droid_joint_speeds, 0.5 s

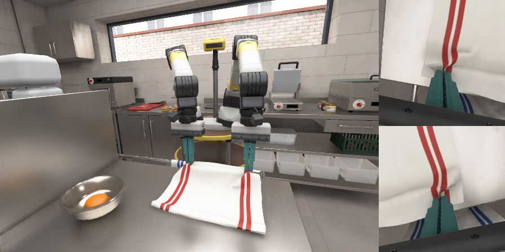R joints -18 50 5 72 -14 60 30, 695 61 943, 4 2 -100, -4 -100 -2, 2. L joints 4 42 -7 77 -5 57 -9, 701 268 945, 3 0 -100, -3 -100 0, 2. Camera 1265 266 1232, -91 -32 -26, -32 95 -4

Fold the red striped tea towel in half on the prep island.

[-0.18, 0.12, -0.13, -0.14, -0.13, 0.21, 0.15, 1.00, 0.01, 0.02, 0.00, 0.02, 0.00, -0.01, -0.01, 1.00]
